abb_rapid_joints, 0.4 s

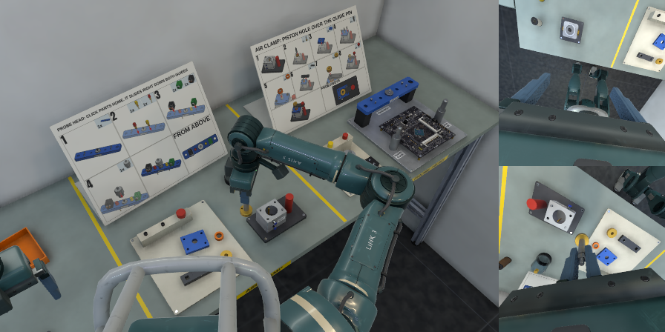R joints 96 67 -90 99 -87 95 -9, 453 -361 1013, 0 0 -100, -66 75 0, 13. L joints 125 39 -87 108 -56 104 -106, 354 138 1202, 0 0 -100, 0 -100 0, 110. Torso joints 405. Base. Camera -74 -2 1860, 54 -37 -76, -57 -82 0
T_ROB_R: MoveAbsJ [95.9,66.6,-90.1,98.9,-86.6,94.8,-9.2], vmax, fine, tool0;
T_ROB_R: g_MoveTo 13.1;
T_ROB_L: MoveAbsJ [124.8,39.2,-87.2,107.8,-55.9,104.2,-106.2], vmax, fine, tool0;
T_ROB_L: g_MoveTo 110.0;
Set_torso [404.8];
Set_base [0.0,0.0,0.0];

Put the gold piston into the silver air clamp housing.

T_ROB_R: MoveAbsJ [93.8,73.7,-89.6,95.2,-88.6,94.2,17.4], vmax, fine, tool0;
T_ROB_R: g_MoveTo 0.0;
